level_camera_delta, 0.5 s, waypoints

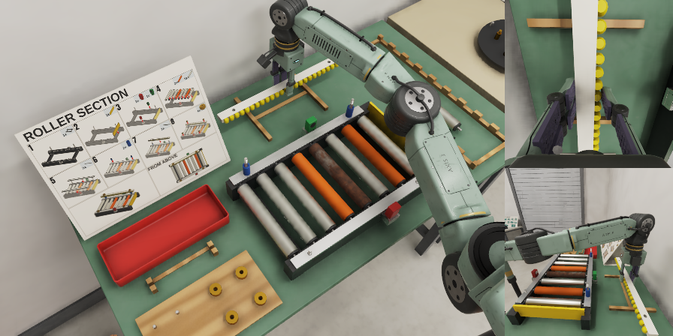R 74 880 850, 0 100 -1, 56 -1 -83, 34. Base. Camera 1815, -1 84 55, 100 2 0

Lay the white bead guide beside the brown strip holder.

R488549516500500501486 B500501500
